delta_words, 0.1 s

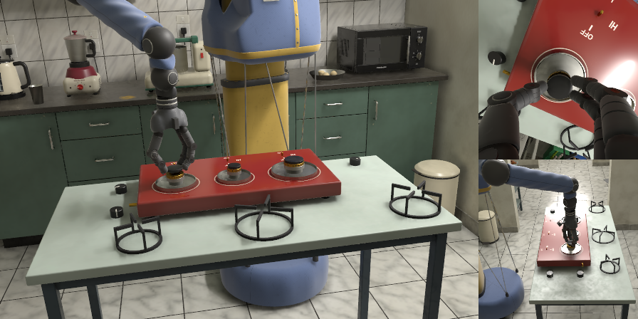R -223 509 1364, 0 100 0, 81 0 58, 41, tips 0 -32 176, 15 32 178, -15 32 178. Base. Camera 632, -2 34 94, 100 5 0

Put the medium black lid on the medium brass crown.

R right 1 down 2 close 15t500509498i500494499m500492498 B500500500
